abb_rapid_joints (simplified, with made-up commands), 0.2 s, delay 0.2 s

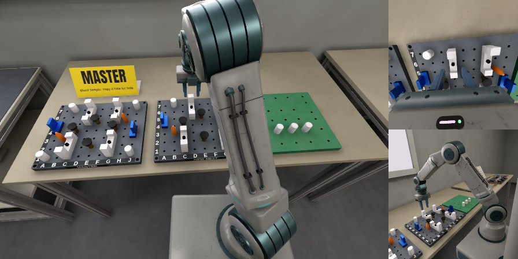R joints -34 29 -23 98 14 56 2, 554 151 124, 0 1 -100, 6 -100 -1, 40. Torso joints 495. Base. Head -1 54. Camera -4 149 647, 58 -1 -81, -1 -100 0
MoveAbsJ [-34.3,28.8,-23.4,97.8,14.0,55.9,2.4], v10, fine, tool0;
g_MoveTo 40.4;
Set_torso [495.5];
Set_base [0.0,0.0,0.0];
Set_head [-0.8,54.5];

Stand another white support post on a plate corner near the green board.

MoveAbsJ [-25.8,20.9,-25.6,110.5,11.6,51.0,-8.4], v400, fine, tool0;
g_MoveTo 37.4;
Set_base [0.0,0.1,0.0];
Set_head [-1.0,54.4];
